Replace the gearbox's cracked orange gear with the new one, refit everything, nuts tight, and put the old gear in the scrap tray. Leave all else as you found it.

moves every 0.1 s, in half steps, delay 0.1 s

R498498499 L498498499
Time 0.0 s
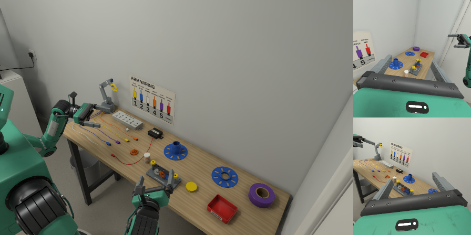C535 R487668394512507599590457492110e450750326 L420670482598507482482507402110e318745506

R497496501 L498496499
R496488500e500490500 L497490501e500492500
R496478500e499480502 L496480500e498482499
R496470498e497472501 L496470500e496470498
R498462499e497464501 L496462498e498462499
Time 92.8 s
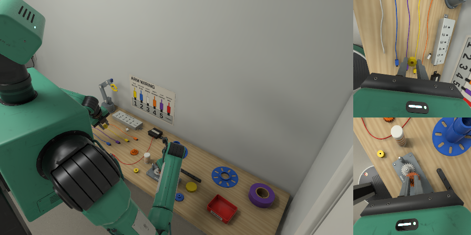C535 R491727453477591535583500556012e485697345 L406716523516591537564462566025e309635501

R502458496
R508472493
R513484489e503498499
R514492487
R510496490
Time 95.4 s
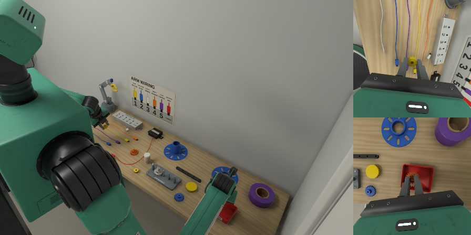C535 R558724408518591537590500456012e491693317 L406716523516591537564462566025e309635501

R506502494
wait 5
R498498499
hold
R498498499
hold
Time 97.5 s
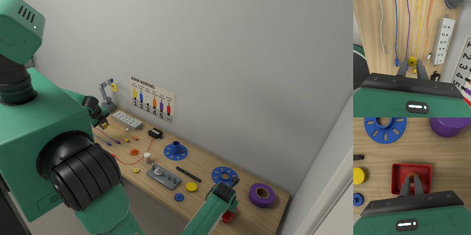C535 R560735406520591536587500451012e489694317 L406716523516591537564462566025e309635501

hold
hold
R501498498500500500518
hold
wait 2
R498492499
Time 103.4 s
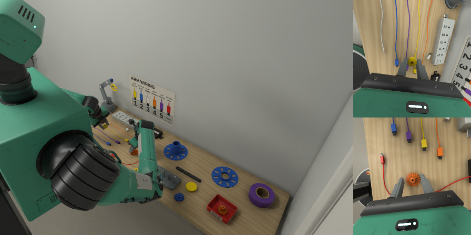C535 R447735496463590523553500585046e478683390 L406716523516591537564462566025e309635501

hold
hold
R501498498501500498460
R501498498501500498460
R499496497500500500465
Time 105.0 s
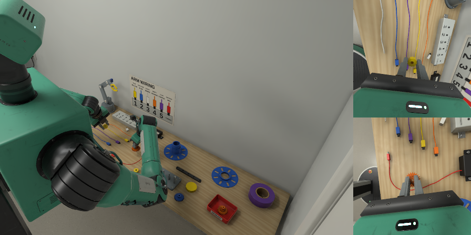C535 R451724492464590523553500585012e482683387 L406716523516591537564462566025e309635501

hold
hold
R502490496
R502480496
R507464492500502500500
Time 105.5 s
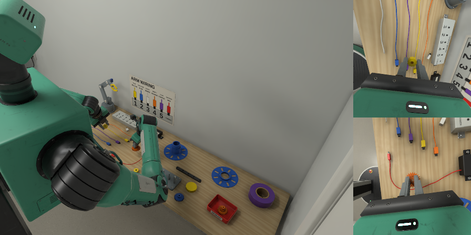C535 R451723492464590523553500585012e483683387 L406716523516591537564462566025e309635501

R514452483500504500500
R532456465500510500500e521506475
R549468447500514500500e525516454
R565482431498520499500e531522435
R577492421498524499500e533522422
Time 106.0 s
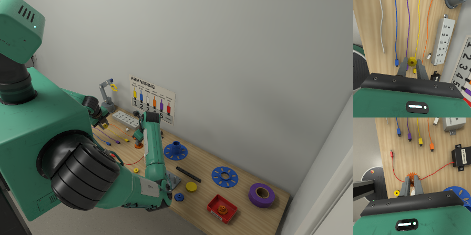C535 R457714486466590525559500581012e487685381 L406716523517591537564462566025e309635501

R581504419500524500500e532522412
R581514417500524500500e529520409
R581522417500526500500e524518406
R578524419500524500500e518514408
R568522430502520501500
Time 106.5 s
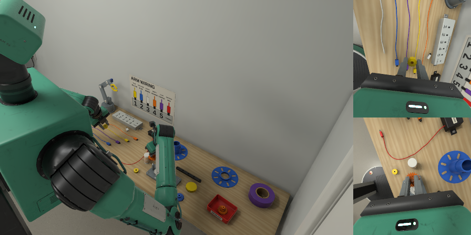C535 R478716465472591532575500566012e495690358 L406716523516591537564462566025e309635501

R554518443502516501500
R535512464500512500500
R517506482
R506502494500502500500
R502500496
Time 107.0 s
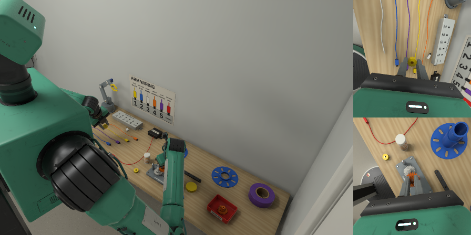C535 R491720453476590536583500556012e498691343 L406716523516591537564462566025e309635501

hold
hold
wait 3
R499500497500496500500
R499502497500492500500
R501504498500492500500
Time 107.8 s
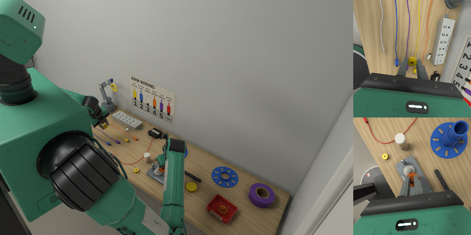C535 R491720453476590536583500556012e498691343 L406716523516591537564462566025e309635501

R501506498500494500500
R499510497500496500500
R499512497
R499516497
R501522498
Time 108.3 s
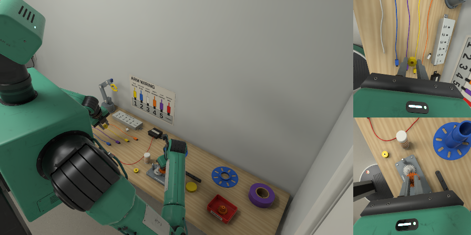C535 R491723453474590534580500560012e499691343 L406716523516591537564462566025e309635501

R501524498
R499520497e489506499
R499516497
R499512497
R501508498
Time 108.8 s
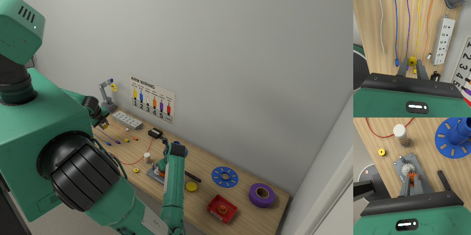C535 R491728453474590534580500560012e497692342 L406716523516591537564462566025e309635501

R501506498
R501504498
R499504497
hold
hold
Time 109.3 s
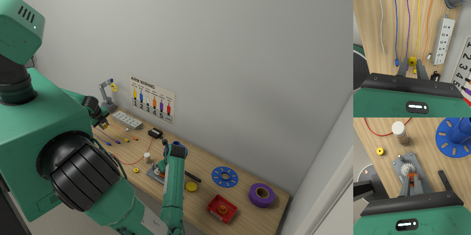C535 R491730453474590534580500560012e497692342 L406716523516591537564462566025e309635501

R499500497500500500518
hold
hold
hold
R501496498
R502486496
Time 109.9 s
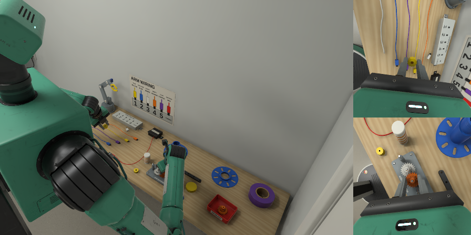C535 R491730453475590534580500560030e497692342 L406716523516591537564462566025e309635501

R504472493500500500503
R511456479
R523448462500502500507
R537460440e519490451
R546480423500504500506e516490433
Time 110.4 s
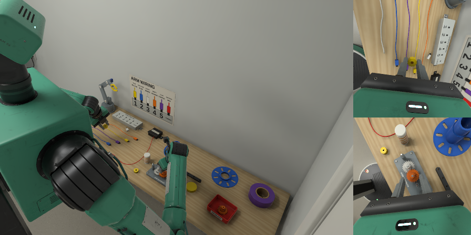C535 R493723449475591534580500560040e500691339 L406716523516591537564462566025e309635501

R553506410498504499500e514488419
R556526410498506499500e512484415
R550540420e504486425
R540540435498504499500
R526530457
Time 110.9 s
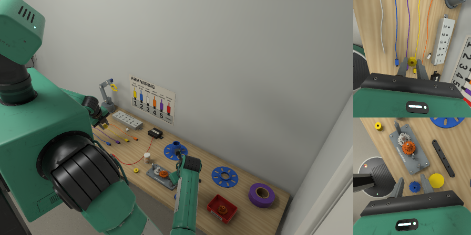C535 R507725429477591534583500556046e503687319 L406716523516591537564462566025e309635501

R512516477
hold
hold
hold
hold
hold
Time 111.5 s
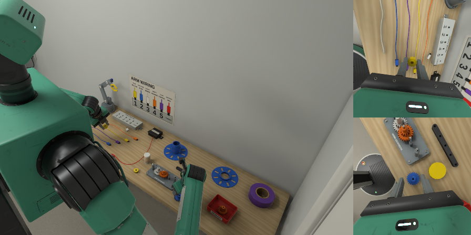C535 R510729423478591534583500556046e503686314 L406716523516591537564462566025e309635501

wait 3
R501504498
R501512498
R499522497
R499528497
R499528497
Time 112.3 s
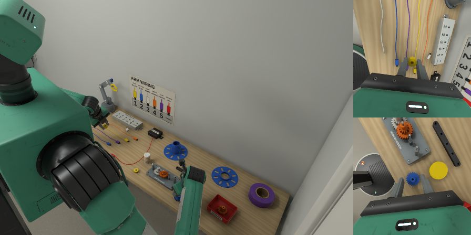C535 R510733423478591534583500556046e503686314 L406716523516591537564462566025e309635501

R499526497
R499516497
R498508499502500501500
hold
hold
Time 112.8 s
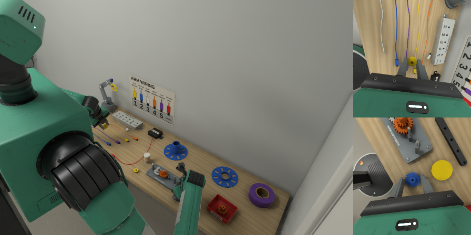C535 R510738423477591534583500556046e502687314 L406716523516591537564462566025e309635501

R501498498
R501498498500500500461
hold
hold
hold
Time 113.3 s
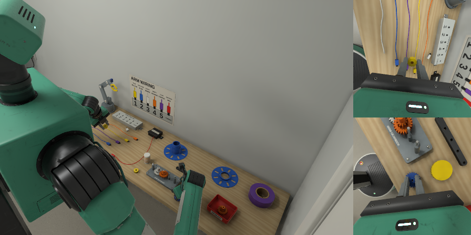C535 R510738423477591534583500555016e502687314 L406716523516591537564462566025e309635501

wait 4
R499488497
R498474499
R496450507e508498511
R490430518e512498525
R479424539e513502548
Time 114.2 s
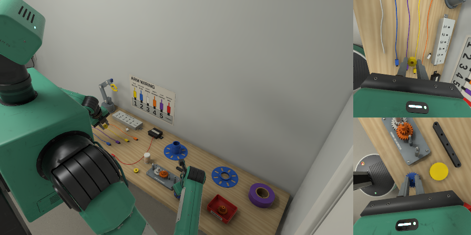C535 R510731424477591534583500555016e503687314 L406716523516591537564462566025e309635501

R469432561e510508569
R460454578e501512587
R459478585e492512591
R463502573
R471516553
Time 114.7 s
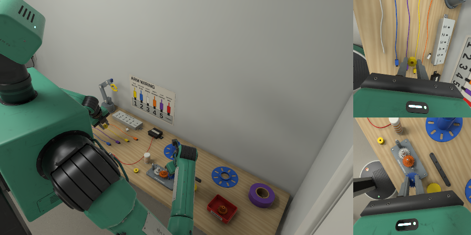C535 R501719442477591534583500556016e503689331 L406716523516591537564462566025e309635501

R485518528
R495512509
hold
R499500497
hold
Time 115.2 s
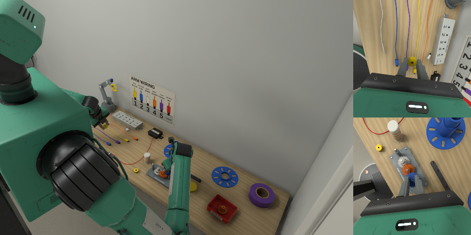C535 R498722448477591534583500556016e501690338 L406716523516591537564462566025e309635501

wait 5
R501500498500506500500
R501502498500510500500
R499504497500512500500
R499506497500510500500
R499508497500506500500
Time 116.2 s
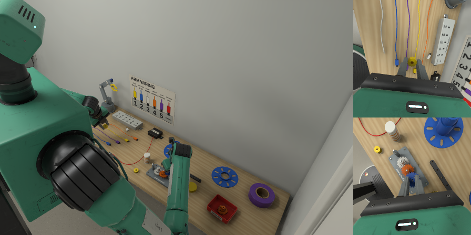C535 R498723448479591535586500551016e500691338 L406716523516591537564462566025e309635501

R501510498
R501516498
R501520498
R501522498
R501514498
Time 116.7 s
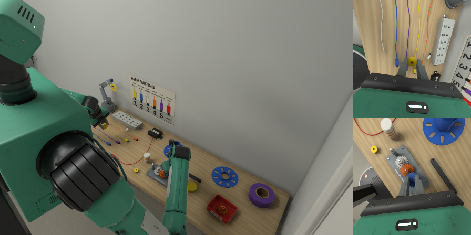C535 R498727448480591535587501548016e499691337 L406716523516591537564462566025e309635501

R501510498
R501508498
R501506498
R501504498
R501502498
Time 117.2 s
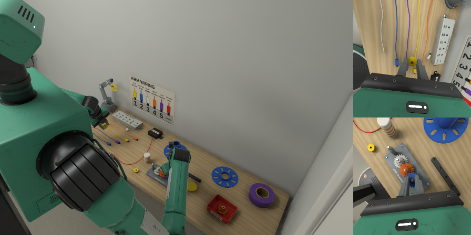C535 R498730448480591536588501548016e498692337 L406716523516591537564462566025e309635501

hold
hold
R501500498500500500516
hold
hold
hold
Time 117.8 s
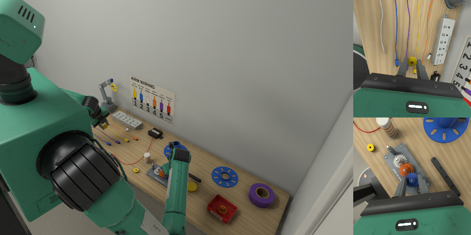C535 R498730448480591535588501548032e498692337 L406716523516591537564462566025e309635501

R499492497e495504504
R501480498
R509470500500496500500
R521464507501490498505
R538472514500480500504
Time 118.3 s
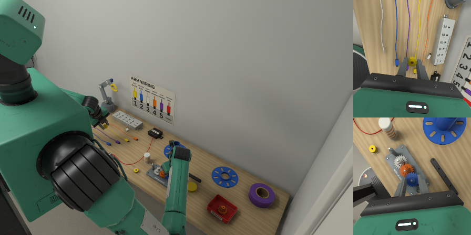C535 R499727448479591535587501549032e499692338 L406716523516591537564462566025e309635501

R556490519500472500500
R569510524500466500500
R574526527500462500500e538468557
R570532526502464501500e528470561
R559534521502470501500e521474554
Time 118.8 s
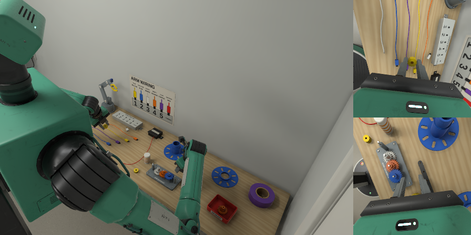C535 R513727454471591529572500570036e509684348 L406716523516591537564462566025e309635501

R542526511502480501505
R524514506502488501500
R511504501500494500497
R503500499
R499500497
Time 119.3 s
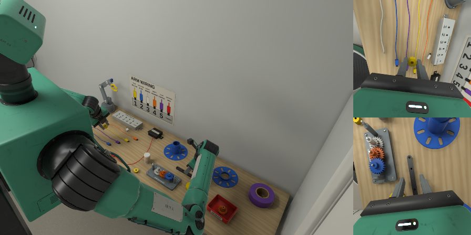C535 R523733458465591524558501581038e512680356 L406716523516591537564462566025e309635501

hold
hold
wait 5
R499502497
R499508497503500499500
R499518497
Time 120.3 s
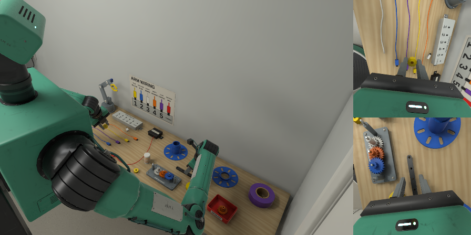C535 R523733458466591524558500581038e512680356 L406716523516591537564462566025e309635501

R499524497
R499524497
R501520498
R501512498
R499504497
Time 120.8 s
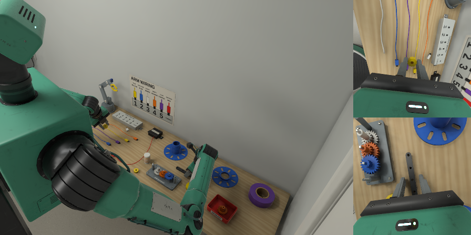C535 R523739458466591525558500581038e511681357 L406716523516591537564462566025e309635501

R499500497
R499500497500500500469
hold
hold
hold
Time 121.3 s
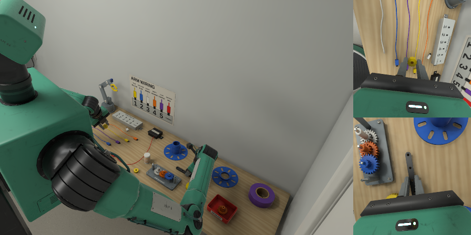C535 R522740458466591525558500581015e511681357 L406716523516591537564462566025e309635501

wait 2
R501486498
R499470497
R499444497
R494424494e512492495
R481416494
R461424492
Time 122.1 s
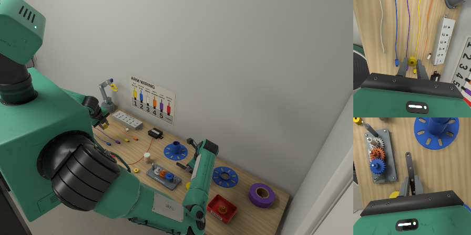C535 R522730458466591525558499581015e513679355 L406716523516591537564462566025e309635501

R439446487
R420470484
R406492481e469528481
R403502482e464530483
R416516484e466526484
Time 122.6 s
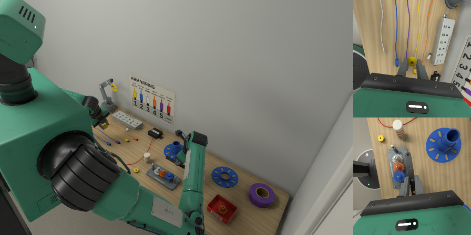C535 R506718455466591525558499581015e511682350 L406716523516591537564462566025e309635501

R436522488e473520487
R459520491
R479512493
hold
hold
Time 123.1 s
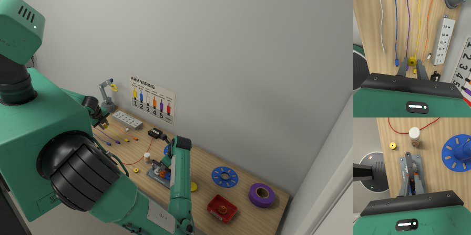C535 R491722453466591525558500581015e505687347 L406716523516591537564462566025e309635501

hold
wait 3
R501500498
R500502500
R498504499
R498504499
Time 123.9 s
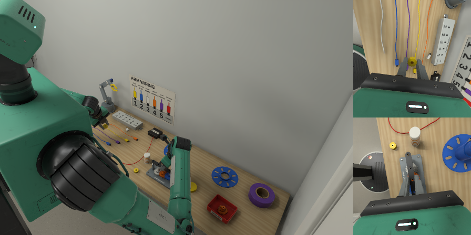C535 R491723453466591525558500581015e505687347 L406716523516591537564462566025e309635501

R501508498
R501510498
R499514497
R499514497
R501514498
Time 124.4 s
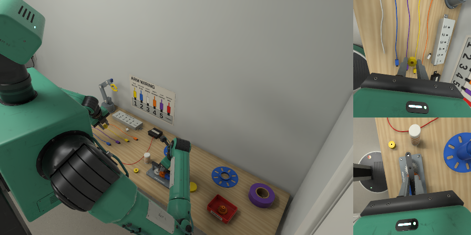C535 R491726453466591525558500581015e504688347 L406716523516591537564462566025e309635501

R501508498
hold
R501500498
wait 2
R501498498501500498515
R501498498501500498514
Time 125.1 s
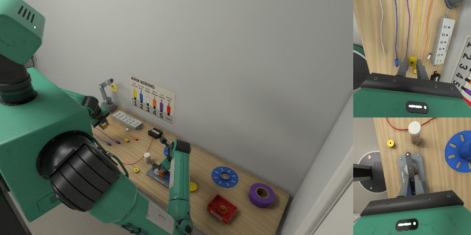C535 R491728453466591525558500581015e504688347 L406716523516591537564462566025e309635501

hold
hold
R499492497 L503498495
R499482497 L510496490500498500500
R503460495 L525496475497498501500
